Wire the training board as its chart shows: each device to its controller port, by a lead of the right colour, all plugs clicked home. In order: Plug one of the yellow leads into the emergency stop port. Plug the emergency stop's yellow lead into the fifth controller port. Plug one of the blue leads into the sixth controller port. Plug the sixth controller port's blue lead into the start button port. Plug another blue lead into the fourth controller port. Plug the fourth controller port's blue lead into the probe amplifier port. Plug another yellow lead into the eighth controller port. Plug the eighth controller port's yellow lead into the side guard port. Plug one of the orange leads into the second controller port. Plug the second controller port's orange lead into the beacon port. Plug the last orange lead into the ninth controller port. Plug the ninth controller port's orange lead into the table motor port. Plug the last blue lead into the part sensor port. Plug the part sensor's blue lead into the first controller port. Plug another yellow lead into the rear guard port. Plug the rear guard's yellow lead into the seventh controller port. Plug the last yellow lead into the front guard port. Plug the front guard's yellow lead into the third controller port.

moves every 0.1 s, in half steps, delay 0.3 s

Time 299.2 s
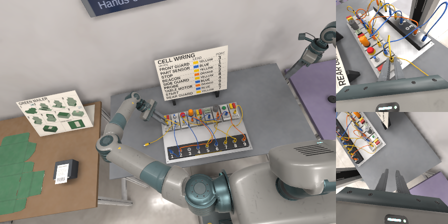C562 R624722406471595496558521579027e696677344 L453770369559577476462500407014e404688305

hold
hold
hold
hold
hold
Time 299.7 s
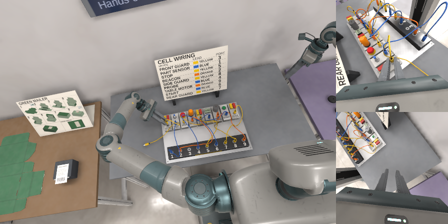C562 R624722406471595496558521579027e696677344 L453770369559577476462500407014e404688305

hold
hold
hold
hold
hold
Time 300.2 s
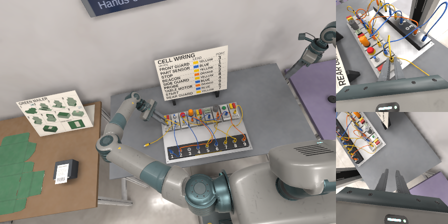C562 R624722406471595496558521579027e696677344 L453770369559577476462500407014e404688305

hold
hold
hold
hold
hold
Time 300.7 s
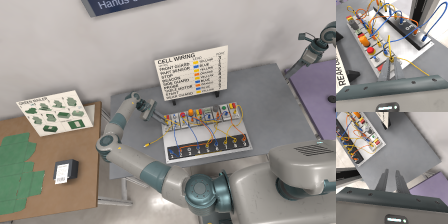C562 R624722406471595496558521579027e696677344 L453770369559577476462500407014e404688305

hold
hold
hold
hold
hold
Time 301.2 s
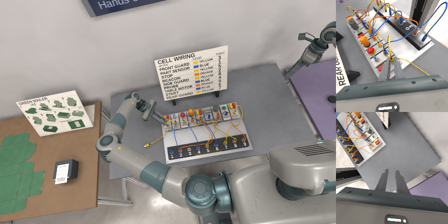C562 R624722406471595496558521579027e696677344 L453770369559577476462500407014e404688305

hold
L500504496
L500510496
L499514496
L500514496
L500518496
L502522496
L500526498
L500530498
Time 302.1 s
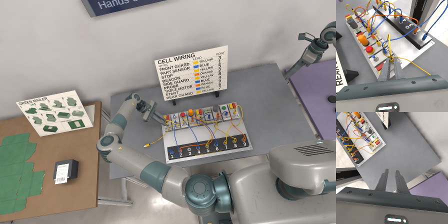C562 R624722406471595496558521579027e696677344 L453772369560577476462500407014e405689305

L500528498
hold
hold
hold
hold
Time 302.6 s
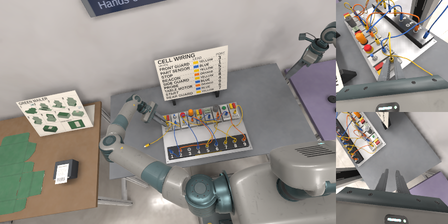C562 R624722406470595496558521579027e696677344 L453775369560576475462500408014e406692306

hold
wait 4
L498508498e501494504
L500500498501500504510
L500498498
hold
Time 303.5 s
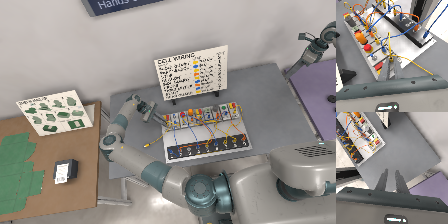C562 R624722406470595496558521579027e696677344 L453775369560576475462500408014e406692307

L499494496500500500500
hold
hold
L500496500
L494486503
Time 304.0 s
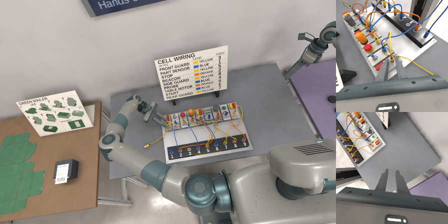C562 R624722406471595496558521579027e696677344 L453776369559577475462500408024e405690307

L483470506
L470436510
L460404513
L458372513499498506500
L461356507494494515503
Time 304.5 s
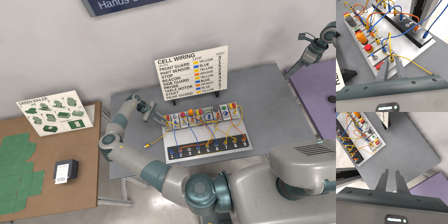C562 R624722406471595496558521579027e696677344 L452774369559576475462500408024e405689307

L470364498488488533500e491418495
L475384487484482550500
L474426463482478562500
L469464438483474568500
L466502421487470569500
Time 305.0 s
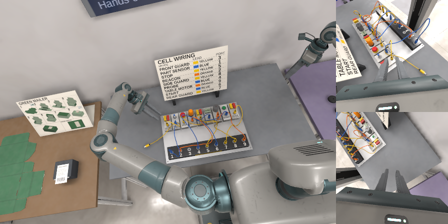C562 R624722406471595496558521579027e696677344 L444749371554580475465495406027e402678304

L466528417491470569500
L468548421496468568500
L471560428499468568500
L473568438503468569500
L478576447508470567500e512514530
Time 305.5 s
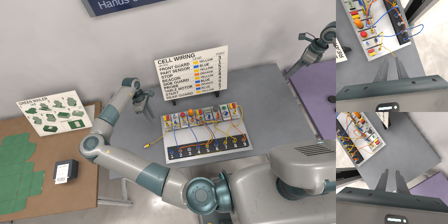C562 R624722406470595496558521579027e696677344 L437742360516595473492474404027e399667298

L479582455512470568500e520522549
Re498500502 L478586463516472565500e527532558
L476584469517478555500
L475582473515484540500
L476566479509490523500
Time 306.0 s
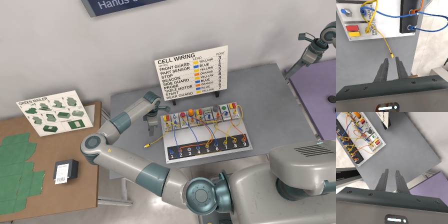C562 R624722406471595496558521579027e696677344 L431757347473593474527482405027e400669299

L480548485
L485528490501498504500
L491514493
L497506496
hold
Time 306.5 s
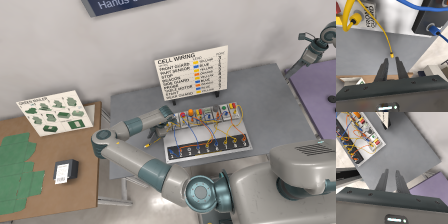C562 R624722406471595496558521579027e696677344 L426773342451584477541500409027e404677306

hold
hold
L491514495
L479530489
L470546484
L466550484
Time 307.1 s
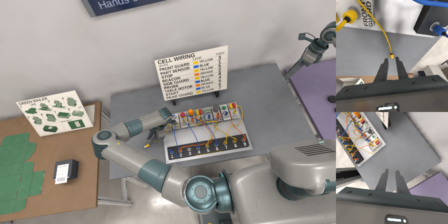C562 R624722406471595496558521579027e696677344 L425775341450584477541500409027e403678306

L470546484
L477536487
L487524492
L495514495
hold
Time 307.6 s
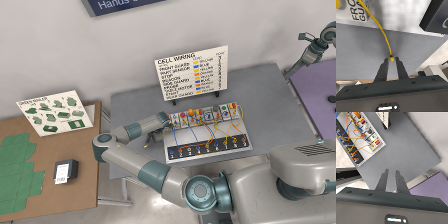C562 R624722406471595496558521579027e696677344 L420784339450584477541500409027e402682303

hold
hold
L500504498500500498474
hold
hold
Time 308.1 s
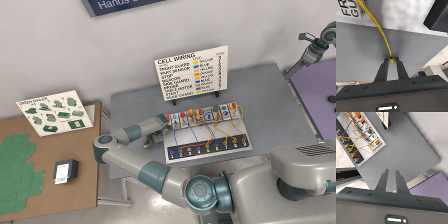C562 R624722406470595496558521579027e696677344 L418786338450584477541500409027e402683303

L498504498
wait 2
L498488498
L502468498e498478502
L508432503e494464497
L519400506500502500500
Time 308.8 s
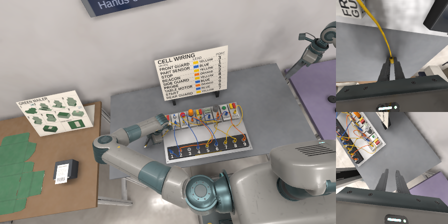C562 R624722406470595496558521579027e696677344 L418786338450584477541500409014e402683302

L535378510493506493500
L546370516484510486500
L554376519471516474500
L556388521464522463500
L558398521461526455500
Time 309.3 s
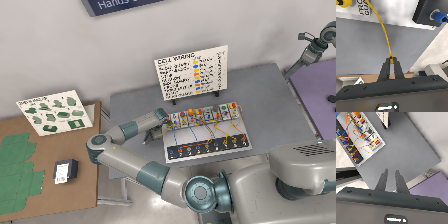C562 R624722406471595496558521579027e696677344 L422770340452585478539498408014e400676300

L558404521464528453500e518462532
L558412521468528454500e520464535
L554420519471526456500
L546434518479520461500
L536446515482516467500e517476526
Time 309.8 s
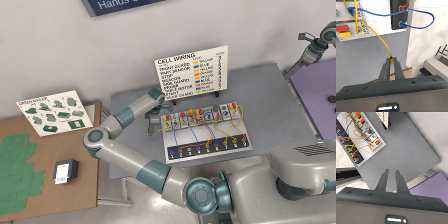C562 R624722406471595496558521579027e696677344 L434747345471588463518466407014e402666304

L531456512487514474500e519468527
L529460512489512476500e519472527
L531462510491512477500e517480524
L531462512491512475500e517484524
L531462512491512475500e519474525
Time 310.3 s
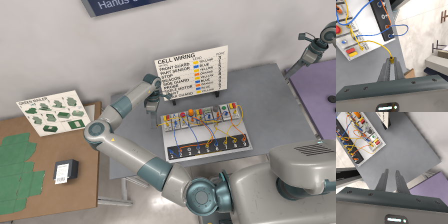C562 R624722406471595496558521579027e696677344 L442734348488587452494451413014e405660309

L529462512491512475500e519478525
L531464512493512475500
L531464514493510475500
L529466512493510477500e519488525
L525470511495508479500e521478525
